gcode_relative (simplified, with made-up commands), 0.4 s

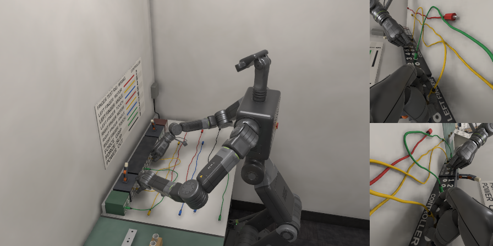R 566 7 34, 63 8 -77, -13 99 0, 4, tips 18 33 106, 18 58 108, 7 45 62, -10 43 56, -22 42 50. L 534 274 36, 62 9 -78, -8 100 6, 4, tips 19 -34 106, 19 -59 108, 6 -45 63, -10 -43 55, -22 -42 51. Base. Camera -180 1482 1296, 29 -80 -53, -94 -34 -1

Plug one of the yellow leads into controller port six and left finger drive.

T1 G91 G1 X-10.8 Y-1.6 Z-2.9 A-0.3 B1.1 C-0.6 S6.3
T1 M100 (thumb) 0.1 -1.0 0.5
T1 M100 (index) 0.0 2.3 0.0
T1 M100 (middle) 0.0 -1.4 7.6
T1 M100 (ring) 0.3 -2.4 4.7
T1 M100 (little) -0.2 -1.1 5.0
T2 G91 G1 X-10.8 Y-0.4 Z-4.5 A-0.2 B0.4 C2.0 S5.7
T2 M100 (thumb) -1.0 0.3 -0.1
T2 M100 (index) 0.0 -2.3 0.0
T2 M100 (middle) 0.0 1.6 7.4
T2 M100 (ring) 0.3 0.9 5.6
T2 M100 (little) 0.6 2.6 4.4
M100 (base) 0.3 0.0 0.0
